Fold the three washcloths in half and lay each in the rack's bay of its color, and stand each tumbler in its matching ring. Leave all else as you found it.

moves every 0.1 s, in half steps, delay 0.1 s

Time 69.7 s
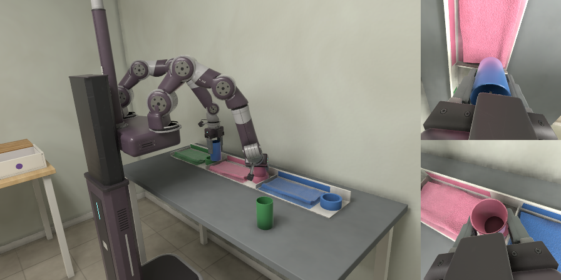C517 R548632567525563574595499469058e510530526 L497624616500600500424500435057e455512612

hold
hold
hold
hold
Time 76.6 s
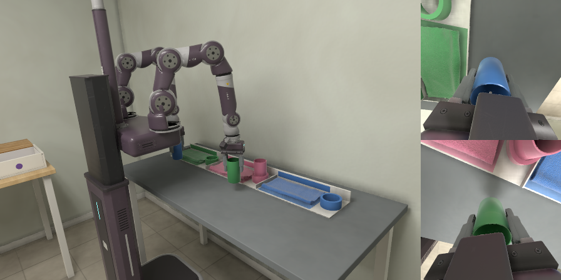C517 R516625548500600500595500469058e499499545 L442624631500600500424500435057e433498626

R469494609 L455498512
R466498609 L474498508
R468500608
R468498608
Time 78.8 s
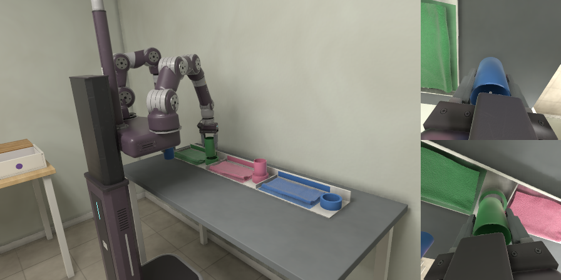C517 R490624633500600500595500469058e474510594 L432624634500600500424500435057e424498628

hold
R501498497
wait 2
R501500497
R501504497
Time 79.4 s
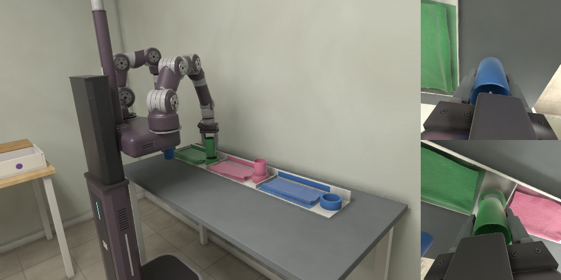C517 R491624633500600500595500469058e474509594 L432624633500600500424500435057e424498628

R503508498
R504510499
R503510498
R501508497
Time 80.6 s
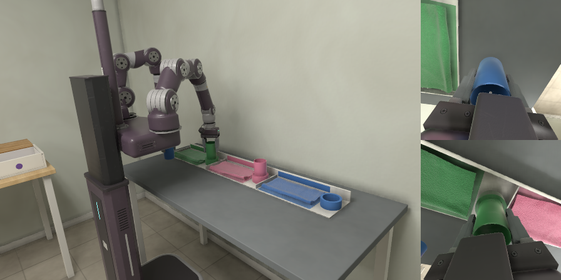C517 R492631632500600500595500469058e476515596 L432624633500600500424500435057e424498628

R501510497
R501510497
R499510498
R499508498
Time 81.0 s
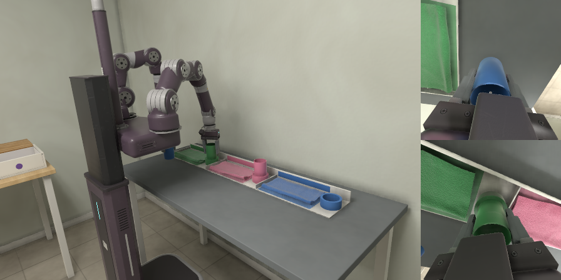C517 R492633632500600500595500469058e476517597 L432624633500600500424500435057e424498628

R499510498
R499510498
R499510498
R499508498
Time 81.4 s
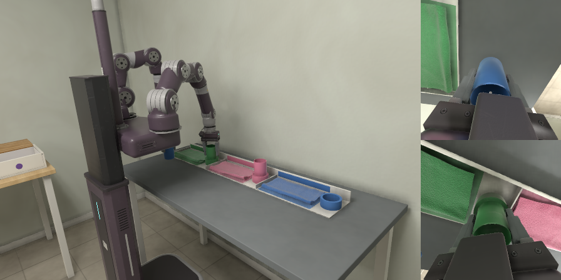C517 R492636632500600500595500469058e476519598 L432624633500600500424500435057e424498628

R499498498
hold
hold
hold
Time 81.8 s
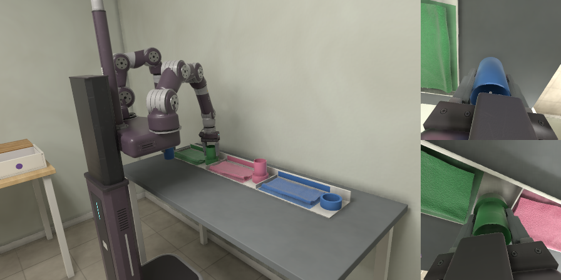C517 R492636632500600500595500469058e476519598 L432624633500600500424500435057e424498628

hold
hold
R499498498500500500528
hold
hold
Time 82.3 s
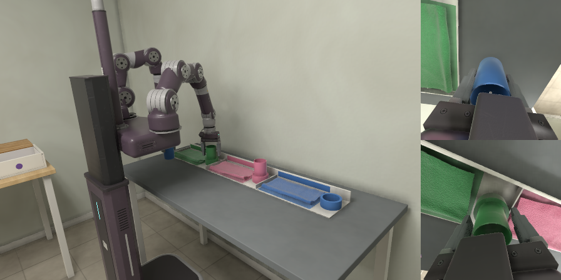C517 R492636632500600500595500469086e476519598 L432624633500600500424500435057e424498628

hold
hold
R501488497
R501474497
R501446497
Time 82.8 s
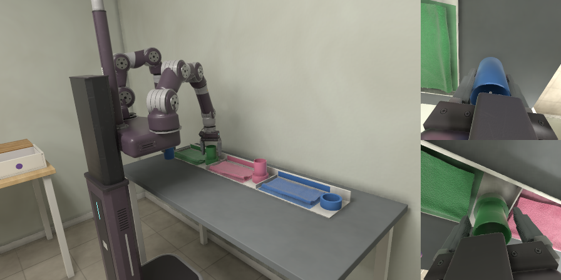C517 R492635632500600500595500469086e476519597 L432624633500600500424500435057e424498628

R499422496
R501418480 L510492493
R505432458 L524484488
R511458432 L551472482
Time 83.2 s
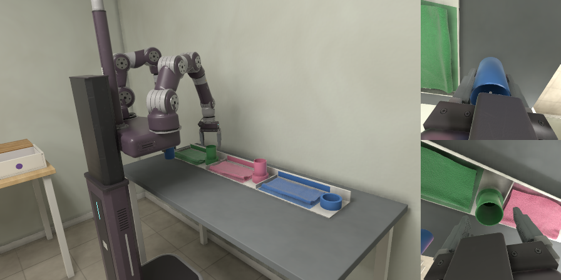C517 R492620630500600500595500469086e475507593 L433623633500600500424500435057e425497628

R515482409 L575462472
R517494395 L591454463
R517498391 L596452460
R516500389 L597450462
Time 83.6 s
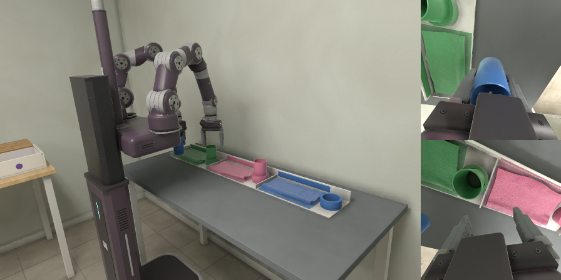C517 R496616612500600501595500469086e477498583 L450615628499600501424500435057e429492621

R514500390 L599452463
R514500390 L603460463
R517500391498500501500 L605470461
R517500391 L606482460
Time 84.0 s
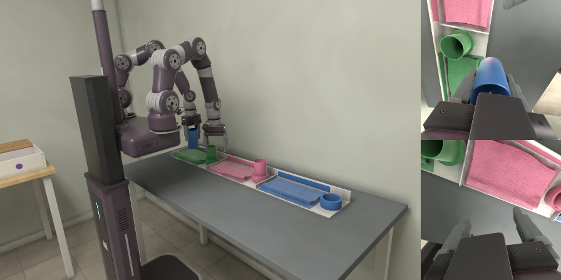C517 R499616589500600501595500469086e481493571 L471606620499600501424500435057e434490614

R517498391 L606492460
R514500390 L608498459
R514500390 L608500459
R515498395 L603500463
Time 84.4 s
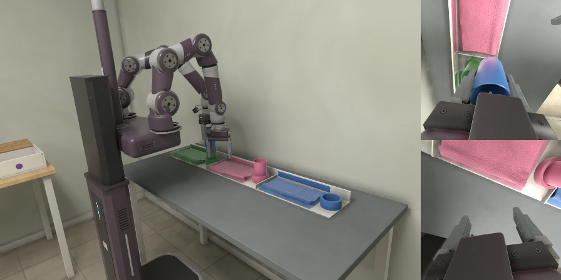C517 R503616566499600501595501469086e487491558 L494605612499600501424499435057e445497609

R514498400 L598500466498500497500
R511498422 L578498472
R506498445 L553498482
R502498472 L526498492
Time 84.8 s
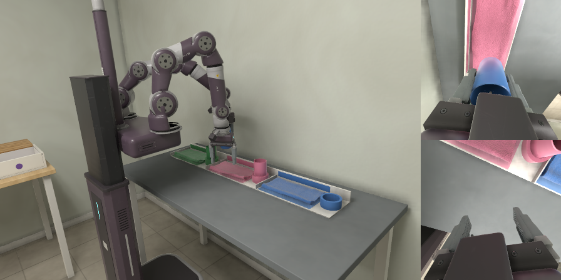C517 R506616548500600501595501469086e491490545 L513605606499600500424499435057e455508606

hold
Re488502494 Le513482498
hold
R499498498
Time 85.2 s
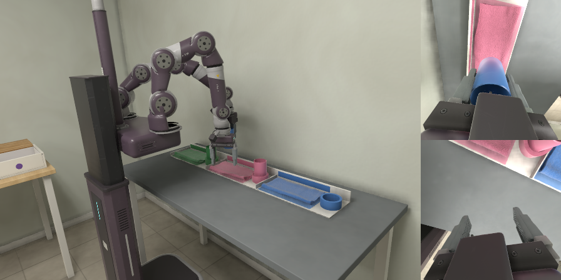C517 R507616546500600500595500469086e491490543 L515605605500600500424500435057e458508605

hold
Le510494500
hold
R497498502
R495498503 L497498502
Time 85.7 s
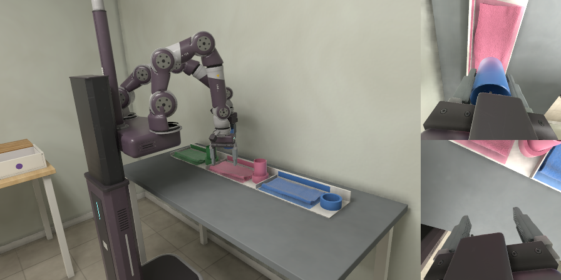C517 R507616545500600500595500469086e491490542 L515605605500600500424500435057e458508605

hold
hold
L496498501
hold
B500499500
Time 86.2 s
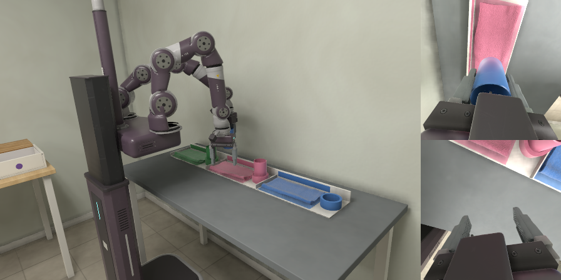C517 R506616546500600500595500469086e491490543 L514605606500600500424500435057e458508605

B500495500
B500488500
B500480500
B500472500
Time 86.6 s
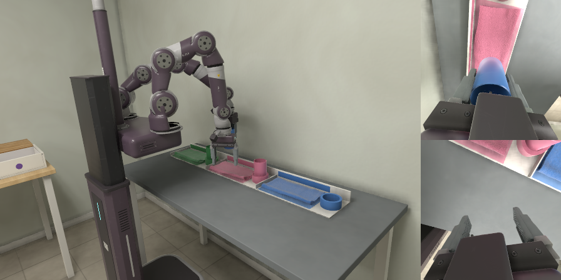C517 R508616544500600499595500469086e492490541 L516605604500600500424500435057e460508604

B500465500
B500460500
B500454500
B500448500
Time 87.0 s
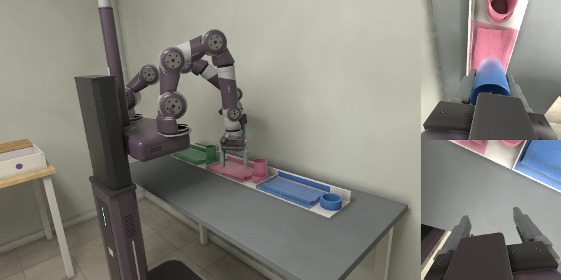C517 R518616532500600500595500469086e501490530 L526605592500600500424500435057e469508593

B500443500
B500439499
B499435499
B499432500
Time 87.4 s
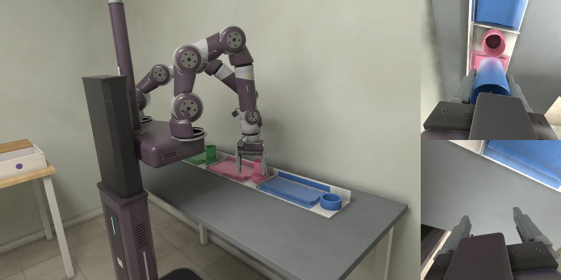C517 R534616513500600500595500469086e517490512 L542605573500600500424500435057e484508575

B500431500
B500430500
B500430500
B500430500
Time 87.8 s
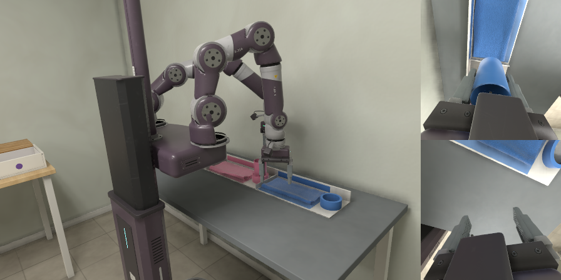C517 R553616490500600500595500469086e535490490 L561605550500600500424500435057e503508553

B500431499
B500433499
B500437500
B499440500
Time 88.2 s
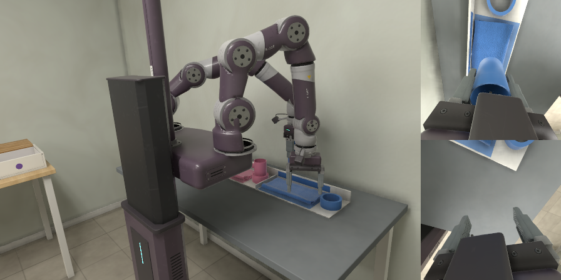C517 R572616468500600500595500468086e554490468 L580605528500600500424500435057e522507530

B499445500
B500450500
B500456500
B500461500
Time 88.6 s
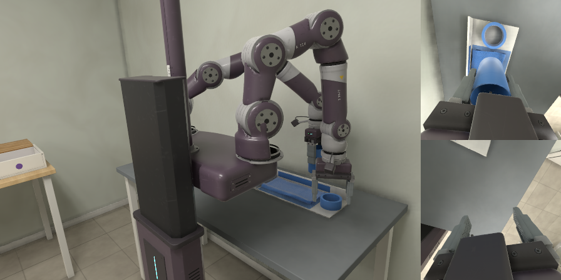C517 R586616450500600500595500468086e569490450 L595605510500600500424500435057e536507512

B500468500
B500476500
B500483500
B500491500
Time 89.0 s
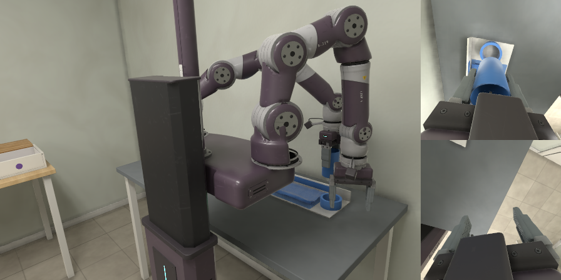C517 R595616441500600500595500468086e578490439 L603605501500600500424500435057e546507502

hold
hold
hold
R499498498
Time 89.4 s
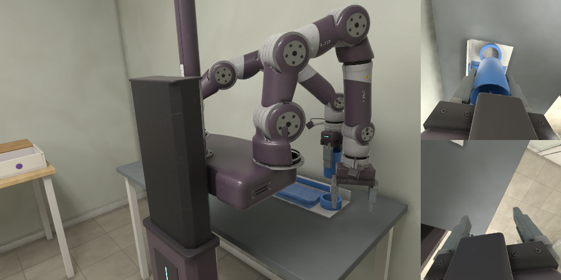C517 R595616440500600500595500469086e580490437 L603605500500600500424500435057e547507500

hold
hold
hold
hold
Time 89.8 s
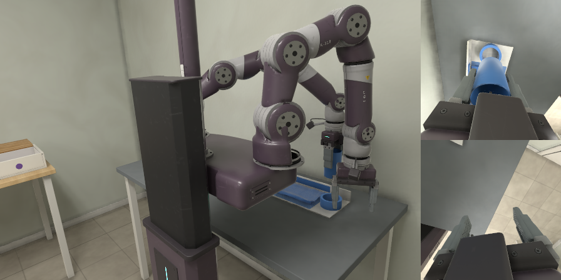C517 R595616440500600500595500468086e580490437 L604605500500600500424500435057e547508500

L498510501
L498524501
L498540501
L498550501
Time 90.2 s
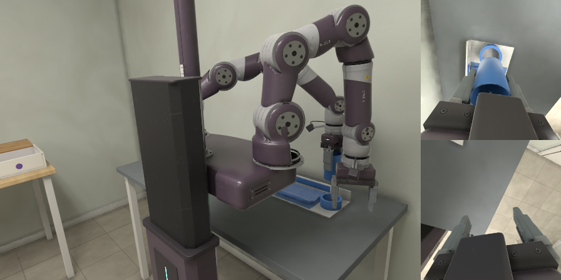C517 R595616440500600500595500468086e580490437 L604608500500600500424500435057e548509500

L497556499
L497554499
L496542501
L498530501
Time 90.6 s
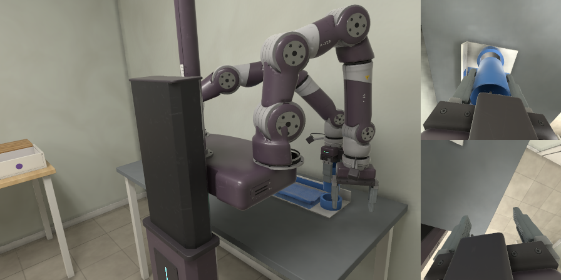C517 R595616440500600500595500468086e580490437 L604620500499600500424499435057e551517500

L497516499
hold
hold
hold
L497498502
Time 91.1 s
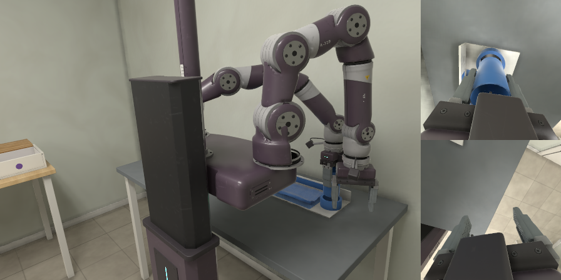C517 R595616440500600500595500468086e580490437 L604623500500600500424500435057e552520500

L497504502
L498508501
L498508501
L497508499
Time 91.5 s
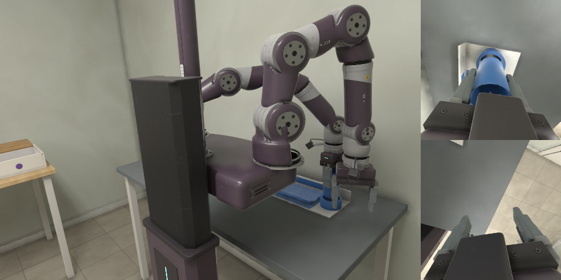C517 R595616440500600500595500468086e580490437 L604625500500600500424500435057e552521500

L497510499
L497510499
L497510502
L496510501
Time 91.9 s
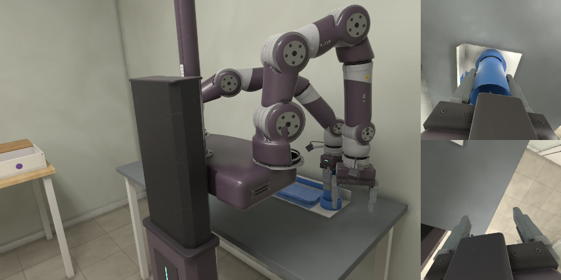C517 R595616440500600500595500468086e580490437 L604627500500600500424500435057e553523500

L497510499
L497508499
L498508501
L498510501
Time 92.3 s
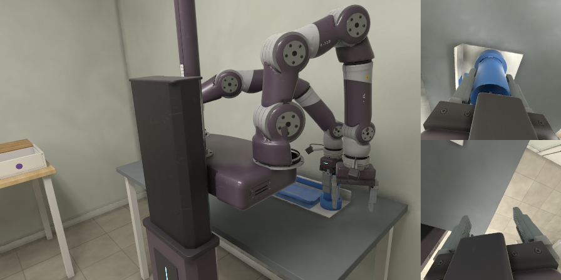C517 R595616440500600500595500468086e580490437 L604630500500600500424500435057e553525500

L497510499
L497510499
L497508499
L497508499
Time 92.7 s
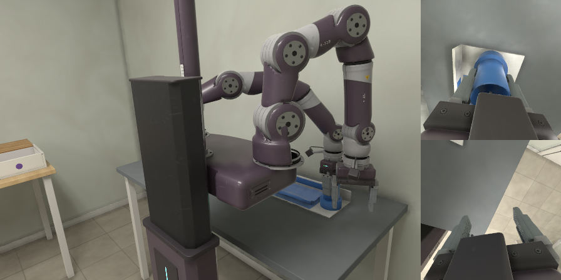C517 R595616440500600500595500468086e580490437 L604632500500600500424500435057e553527500

L497510499
L498510501
L498510501
L497506499
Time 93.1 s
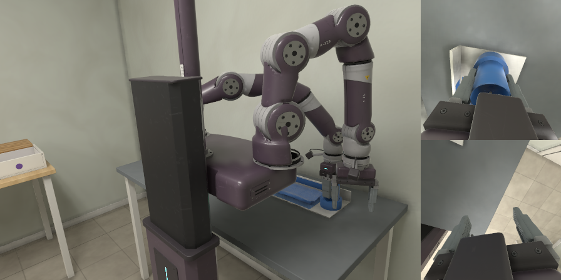C517 R595616440500600500595500468086e580490437 L604635500500600500424500435057e554529500

L496502501
hold
hold
hold
L497500499500500500529
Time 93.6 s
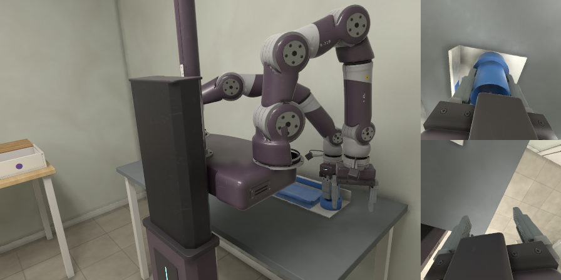C517 R595616440500600500595500468086e580490437 L604636500500600500424500436057e554530500

hold
hold
hold
L498492501
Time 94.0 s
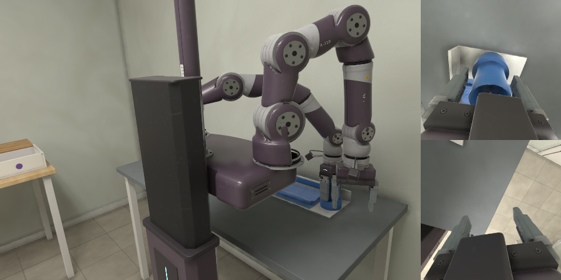C517 R595616440500600500595500468086e580490437 L604636500500600500424500436086e554530500

L498482501
L498462501
L497436499
L491422494
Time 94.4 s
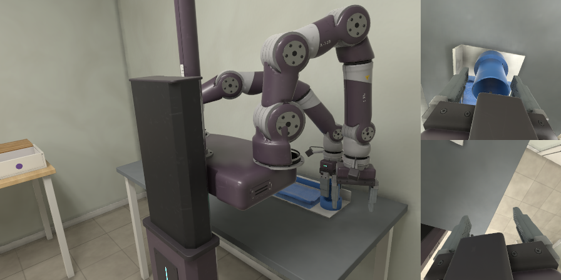C517 R595616440500600500595500468086e580490437 L604630500500600500424500436086e553527500

L484420487
L466432472
L446448457
L434462446
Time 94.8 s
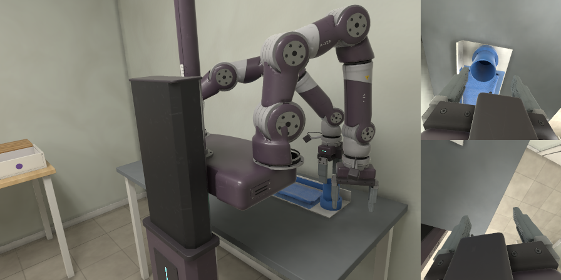C517 R595616440500600500595500468086e580490437 L599616496501600500424501435086e549513498

L427468441
L425470440
L426472442
L437478451
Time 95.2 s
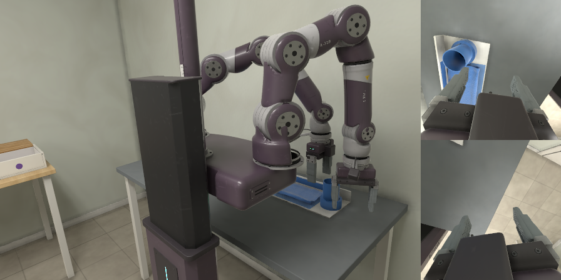C517 R595616440500600500595500468086e580490437 L585609484501600500424501436086e540500491

L456484465
L474490479
L487496492
hold
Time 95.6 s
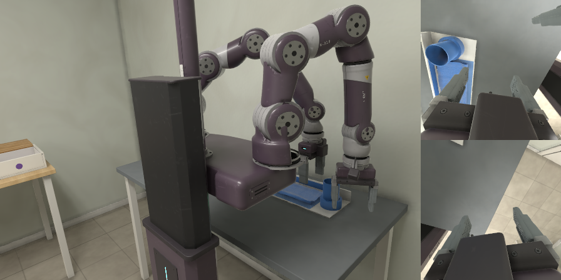C517 R595616440500600500595500469086e580490437 L577606478501600500424500436086e535495487

hold
hold
hold
hold
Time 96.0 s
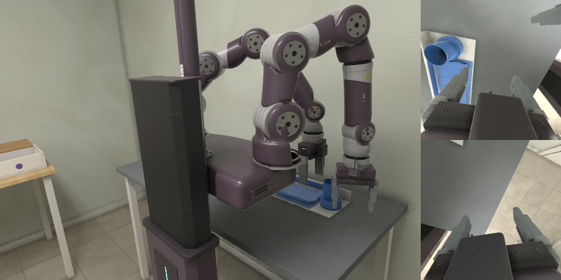C517 R595616440500600500595500468086e580490437 L577606477500600500424500436086e535495487

hold
hold
hold
hold
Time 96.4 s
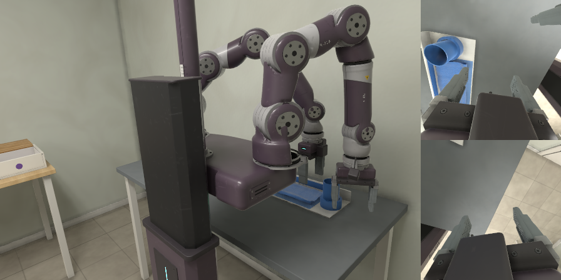C517 R595616440500600500595500468086e580490437 L577606477500600500424500436086e535495487

hold
hold
hold
hold
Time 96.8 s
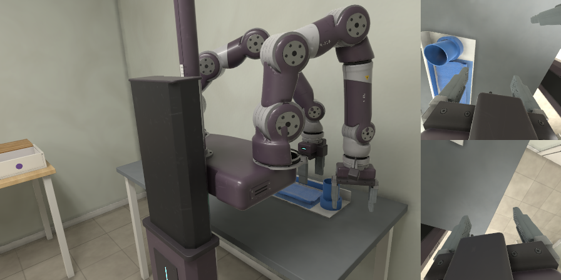C517 R595616440500600500595500468086e580490437 L577606477500600500424500436086e535495487

done
